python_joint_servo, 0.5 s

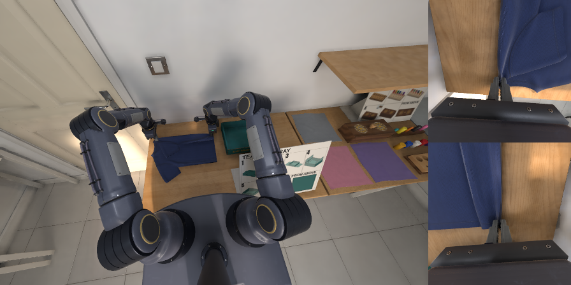R joints -6 77 6 60 -34 51 -59, 600 -71 24, 0 0 -100, 100 0 0, 5. L joints 12 68 1 62 -28 49 -84, 603 285 29, 0 0 -100, -100 0 0, 4. Torso joints 589. Base. Head -8 58. Camera 43 -9 808, 52 -7 -85, -14 -99 0
right.servo_j([-0.105, 1.340, 0.103, 1.048, -0.592, 0.890, -1.033])
right.gripper.move(0.005)
left.servo_j([0.217, 1.180, 0.018, 1.085, -0.482, 0.858, -1.465])
left.gripper.move(0.004)
torso.move(0.589)
base.move(0.000, 0.000, 0.000)
head.move(-0.138, 1.011)

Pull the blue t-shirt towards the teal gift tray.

right.servo_j([-0.103, 1.359, 0.113, 0.985, -0.584, 0.934, -1.060])
right.gripper.move(0.032)
left.servo_j([0.209, 1.204, 0.019, 1.031, -0.480, 0.886, -1.469])
left.gripper.move(0.032)
head.move(-0.140, 1.011)
